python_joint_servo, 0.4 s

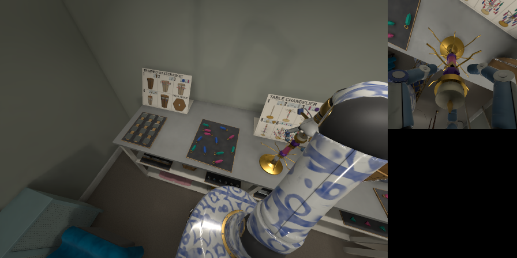R joints 4 22 -23 96 9 64 61, 484 -168 1087, 0 0 -100, 0 -100 0, 64, tips 0 -41 142, 35 20 142, -34 20 142. Torso joints 590. Base. Head 20 52. Camera 11 177 1607, 58 21 -79, 34 -94 0
arm.servo_j([0.064, 0.381, -0.400, 1.683, 0.162, 1.112, 1.060])
arm.gripper.move(0.064)
arm.move_thumb(0.000, -0.041, 0.142)
arm.move_index(0.035, 0.020, 0.142)
arm.move_middle(-0.034, 0.020, 0.142)
torso.move(0.590)
base.move(0.000, 0.000, 0.000)
head.move(0.348, 0.908)

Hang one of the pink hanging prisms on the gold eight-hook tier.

arm.servo_j([0.061, 0.356, -0.405, 1.642, 0.149, 1.177, 1.069])
arm.move_thumb(0.000, -0.040, 0.142)
arm.move_middle(-0.035, 0.020, 0.142)
